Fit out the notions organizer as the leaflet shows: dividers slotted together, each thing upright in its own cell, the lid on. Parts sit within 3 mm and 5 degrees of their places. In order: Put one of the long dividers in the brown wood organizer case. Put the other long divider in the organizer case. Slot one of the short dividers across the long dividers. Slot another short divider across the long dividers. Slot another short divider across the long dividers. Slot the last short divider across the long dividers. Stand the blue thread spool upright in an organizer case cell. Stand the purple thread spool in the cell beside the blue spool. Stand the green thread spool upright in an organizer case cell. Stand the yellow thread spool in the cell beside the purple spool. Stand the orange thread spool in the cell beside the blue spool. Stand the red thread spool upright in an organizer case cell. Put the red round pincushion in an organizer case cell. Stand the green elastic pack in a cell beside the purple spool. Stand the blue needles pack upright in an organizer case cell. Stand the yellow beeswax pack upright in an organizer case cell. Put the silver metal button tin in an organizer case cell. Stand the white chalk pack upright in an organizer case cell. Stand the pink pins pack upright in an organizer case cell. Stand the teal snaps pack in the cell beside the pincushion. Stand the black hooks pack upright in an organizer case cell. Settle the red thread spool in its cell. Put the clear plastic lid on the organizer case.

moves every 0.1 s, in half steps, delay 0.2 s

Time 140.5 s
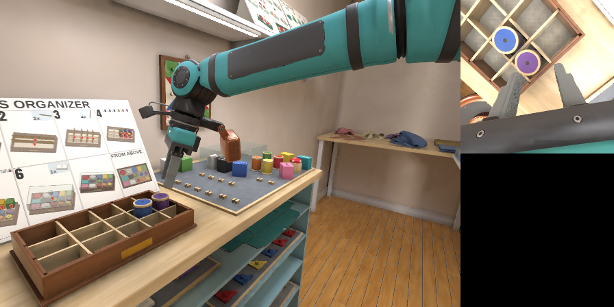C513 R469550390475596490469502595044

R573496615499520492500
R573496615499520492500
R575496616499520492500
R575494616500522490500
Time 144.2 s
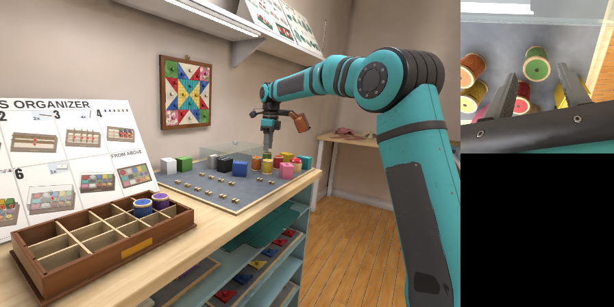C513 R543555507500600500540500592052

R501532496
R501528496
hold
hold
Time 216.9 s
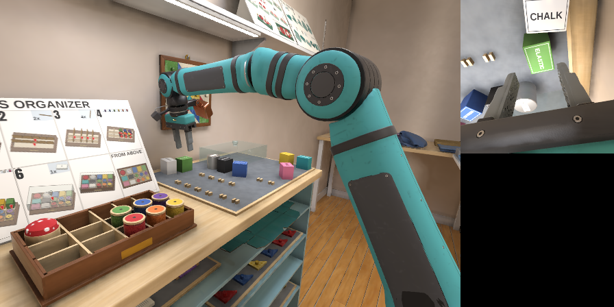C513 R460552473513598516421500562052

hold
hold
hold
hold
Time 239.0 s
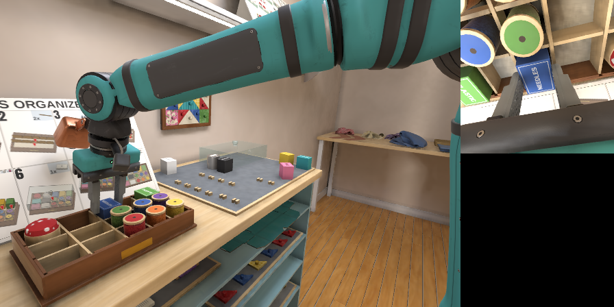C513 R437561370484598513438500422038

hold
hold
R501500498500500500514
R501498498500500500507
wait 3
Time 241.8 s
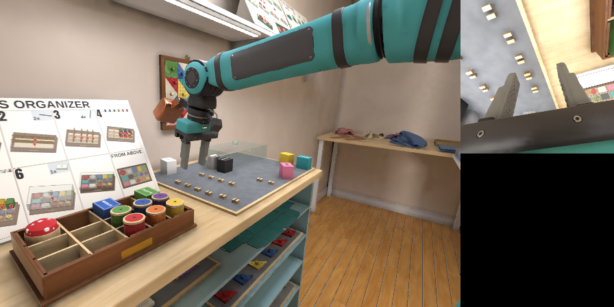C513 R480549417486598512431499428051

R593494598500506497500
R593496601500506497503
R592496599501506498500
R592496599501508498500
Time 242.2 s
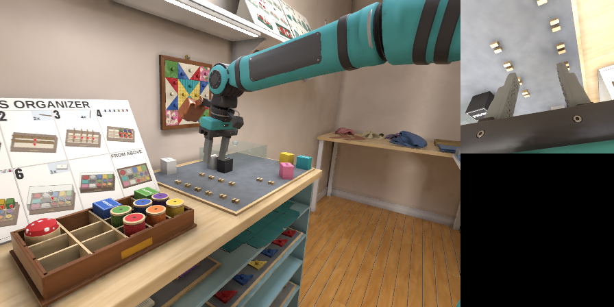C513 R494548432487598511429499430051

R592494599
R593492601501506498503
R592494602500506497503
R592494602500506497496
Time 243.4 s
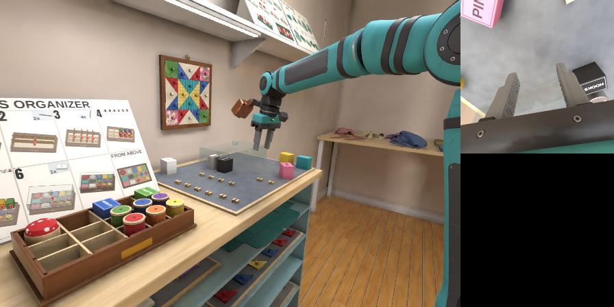C513 R537547479490599512422499437053

R592494596500508500497
R592494596
R592496596501506498500
R591500594500506497500
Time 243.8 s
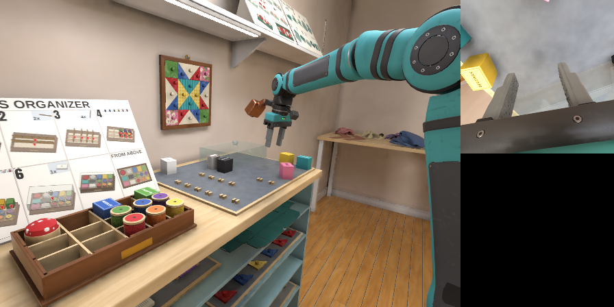C513 R548547492490599511420499440051

R580516582
R563530565500504497500
R539540540
R520542519501502498504
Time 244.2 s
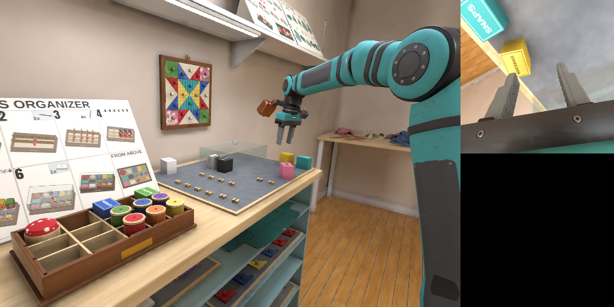C513 R562548506491599511418499442051

R509530505
R503516500500500500497
hold
hold
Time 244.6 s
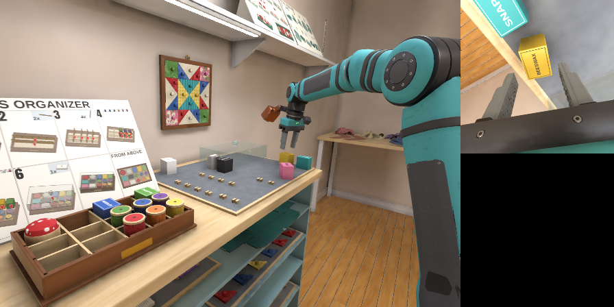C513 R565554510492599511418500443053

R501498498
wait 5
R501496496
R499496494
hold
hold
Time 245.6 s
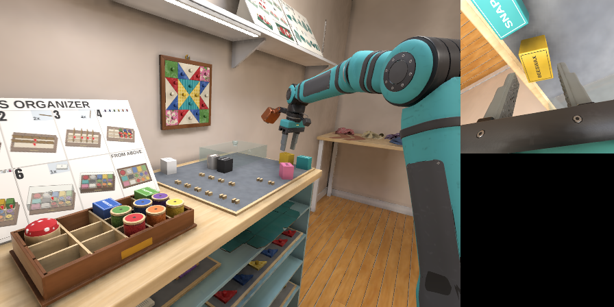C513 R565555510492599511418500443052

hold
hold
R501502498
R501508498
R501518498503500500500
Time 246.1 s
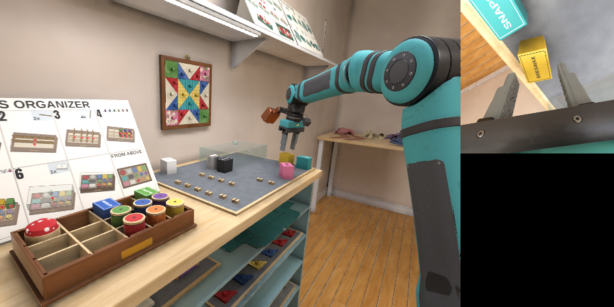C513 R565555510492599511418500443052

R501524498
R501524498
R503522497
R501514498
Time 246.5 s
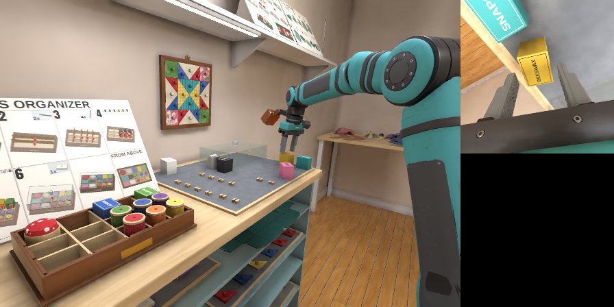C513 R565558510492599512418500443052

hold
hold
hold
hold
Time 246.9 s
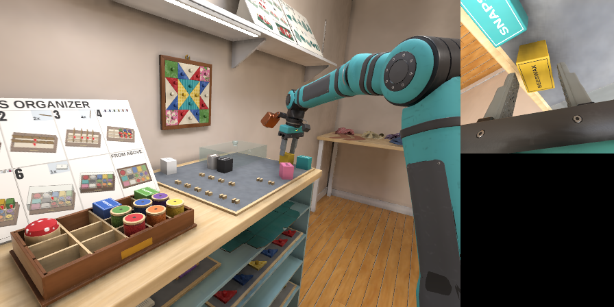C513 R565560510492599512418500443052

R503498497500500500481
hold
hold
hold
hold
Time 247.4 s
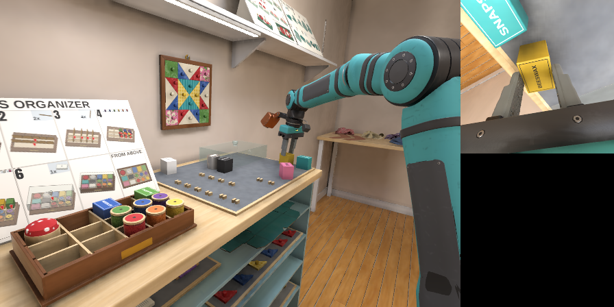C513 R565560510492599512418500443038

hold
R501484498
R501468498
R500444497
R497424495
R484412479
R466412459499498502500
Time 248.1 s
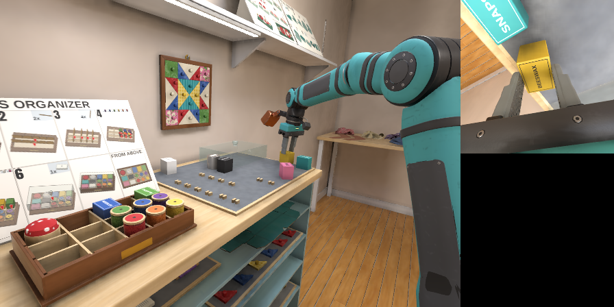C513 R565556510492599512418500443038

R444432433499496502500
R427456416
R414480403500494500500
R411490398500494500500
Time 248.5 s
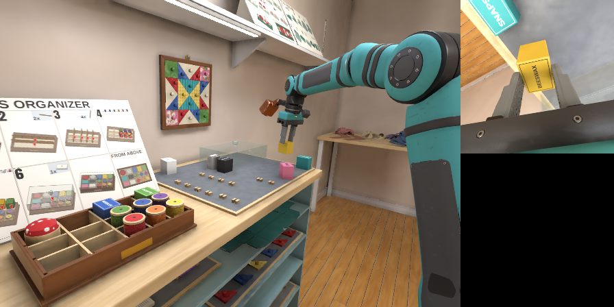C513 R560544504492599512419500442038

R410496395500492500500
R412496393
R412496393499494502500
R410496395499494502500
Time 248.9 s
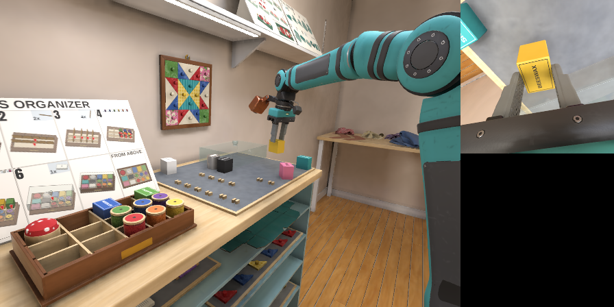C513 R544543488492599511421500439038

R410494395499492502500
R409496396
R410496395500492500500
R409498396
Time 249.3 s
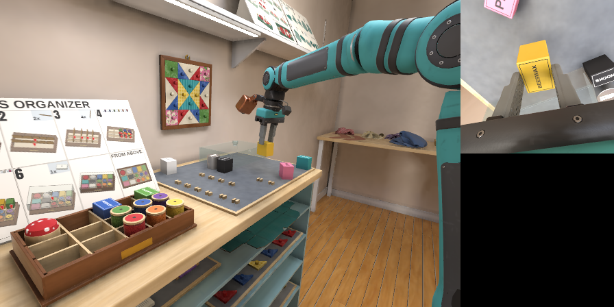C513 R531543473491599511423500436038

R410498395500492500500
R409498396
R410498395499494502500
R410498395500494503500
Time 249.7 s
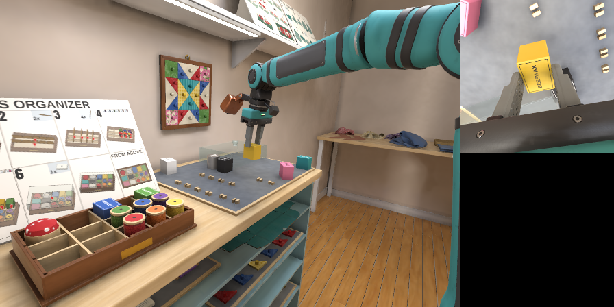C513 R517543458491599511425501434038

R410498395500492503500
R412498393
R412498393499492502500
R409498394
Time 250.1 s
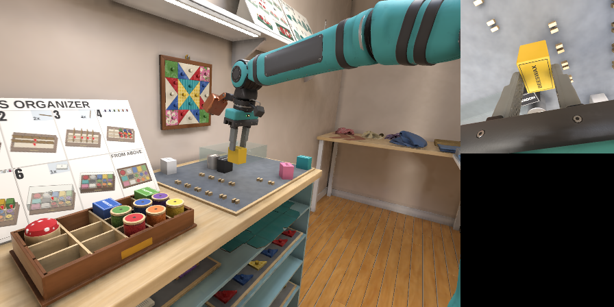C513 R505543444491599511427500431038

R409498394499494502500
R408496395500494500500
R409494394500492500500
R410494395
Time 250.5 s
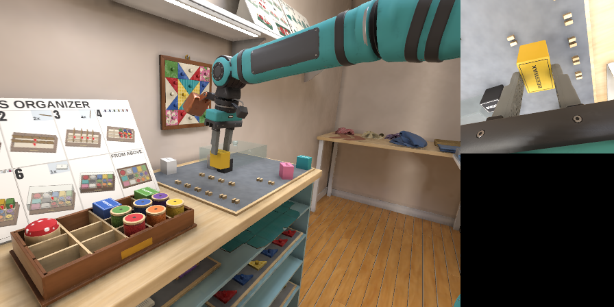C513 R491543429490599510429500429038

R410496395499492502500
R410496395
R409498396499492502500
R409496396
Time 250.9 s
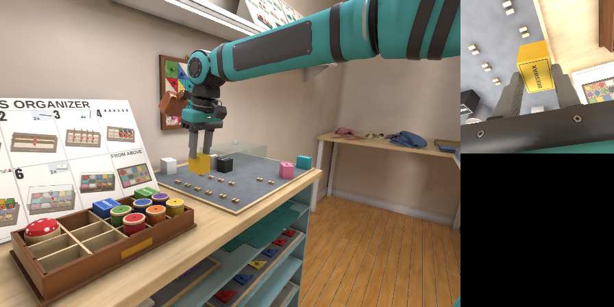C513 R475543412490599510432501426038

R408496395499492502500
R409496394
R409496394499492502500
R410500395
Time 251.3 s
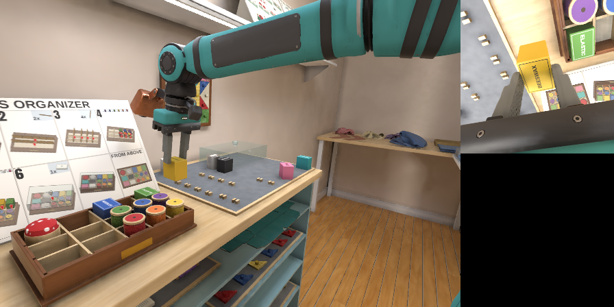C513 R461543397490599509435500424038

R420508405500494500500
R434520422
R457530449499496502500
R476536472
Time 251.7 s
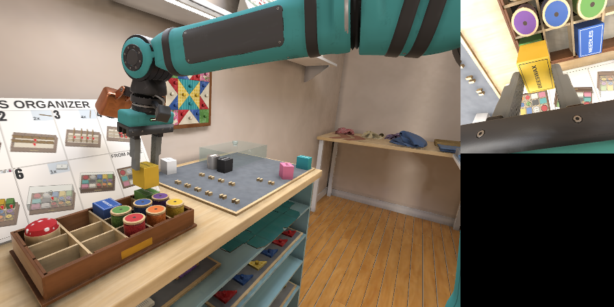C513 R448544383490599509437501422038

R490528490
R498516496
hold
hold
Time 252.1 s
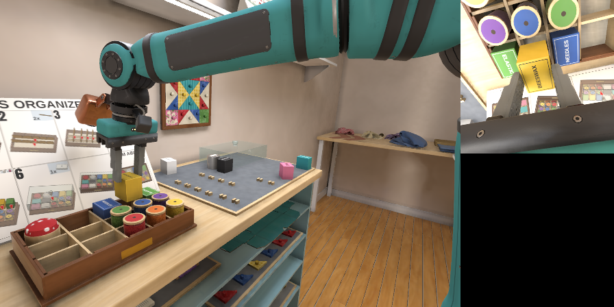C513 R445549379489599508438500421038

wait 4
R503498500
hold
hold
R503500500
R503504500
R501508498
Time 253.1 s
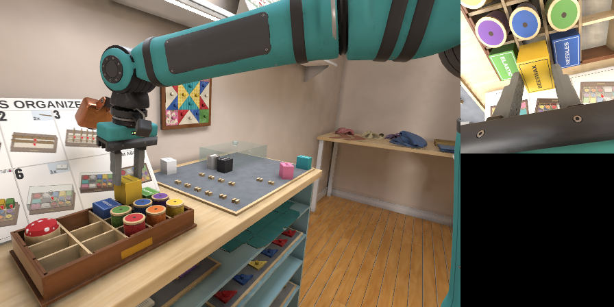C513 R445549379489599508438500421038

R501510498
R501510498
R501510498
R501510498
